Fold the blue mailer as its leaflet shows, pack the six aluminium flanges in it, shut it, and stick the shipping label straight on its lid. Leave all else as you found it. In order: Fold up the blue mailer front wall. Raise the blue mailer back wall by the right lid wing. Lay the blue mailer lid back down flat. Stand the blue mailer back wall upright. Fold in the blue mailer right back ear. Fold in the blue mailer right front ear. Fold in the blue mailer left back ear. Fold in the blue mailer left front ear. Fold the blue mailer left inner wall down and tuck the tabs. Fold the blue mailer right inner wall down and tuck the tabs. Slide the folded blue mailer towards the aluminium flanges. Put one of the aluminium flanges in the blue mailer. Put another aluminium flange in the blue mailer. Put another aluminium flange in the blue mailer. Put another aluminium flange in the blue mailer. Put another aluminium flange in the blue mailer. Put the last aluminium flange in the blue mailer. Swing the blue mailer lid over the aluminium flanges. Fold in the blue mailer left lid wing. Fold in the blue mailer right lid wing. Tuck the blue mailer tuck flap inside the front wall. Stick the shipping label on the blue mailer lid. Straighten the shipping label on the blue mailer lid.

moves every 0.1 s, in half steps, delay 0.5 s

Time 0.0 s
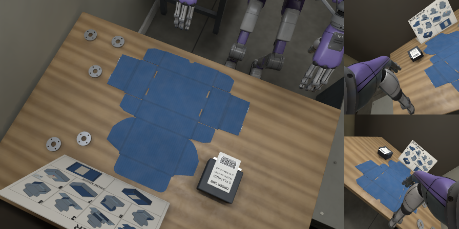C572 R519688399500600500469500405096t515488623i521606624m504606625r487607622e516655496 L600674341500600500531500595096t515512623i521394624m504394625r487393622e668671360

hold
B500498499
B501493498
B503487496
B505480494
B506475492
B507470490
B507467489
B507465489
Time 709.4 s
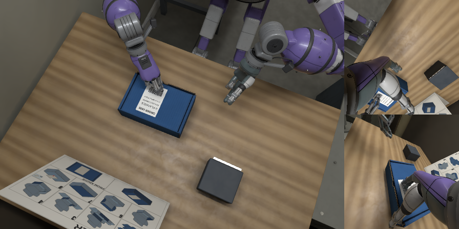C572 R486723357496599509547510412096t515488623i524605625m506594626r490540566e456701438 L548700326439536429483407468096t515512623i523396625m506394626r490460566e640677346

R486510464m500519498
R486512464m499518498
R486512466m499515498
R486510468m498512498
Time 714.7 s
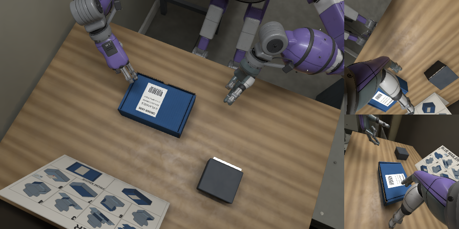C572 R463704361509598515543510410096t515488623i524605625m506606625r490540566e451690438 L548700326439536429483407468096t515512623i523396625m506394626r490460566e640677346

R484498500
R494498500500502500500
R500500500
hold
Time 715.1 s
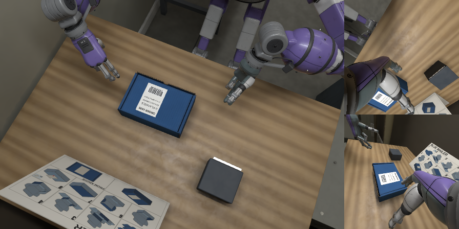C572 R450698361519597515539507408096t515488623i524605625m506606625r490540566e450686435 L548700326439536429483407468096t515512623i523396625m506394626r490460566e640677346

hold
hold
hold
hold
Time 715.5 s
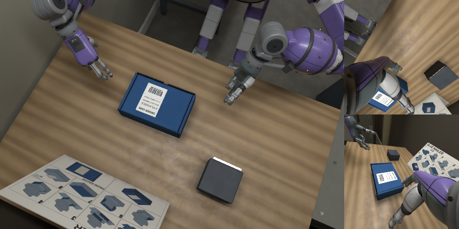C572 R446697361521597515538506408096t515488623i524605625m506606625r490540566e450684434 L548700326439536429483407468096t515512623i523396625m506394626r490460566e640677346

hold
hold
hold
hold
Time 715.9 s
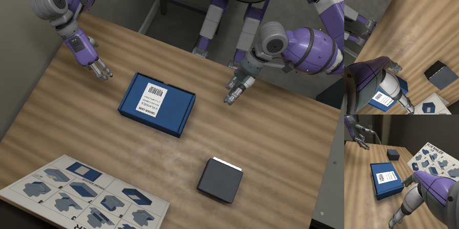C572 R446697361521597515537506407096t515488623i524605625m506606625r490540566e450684434 L549700326439536429483407468096t515512623i523396625m506394626r490460566e640677346

hold
hold
hold
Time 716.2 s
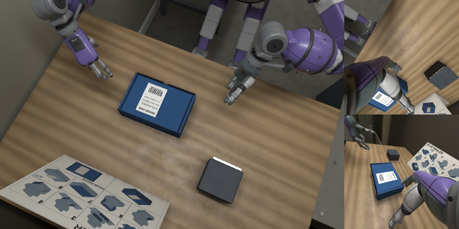C572 R446698361521597515537506407096t515488623i524605625m506606625r490540566e450684434 L549700326439536429483407468096t515512623i523396625m506394626r490460566e640677346

hold
hold
hold
hold
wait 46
done
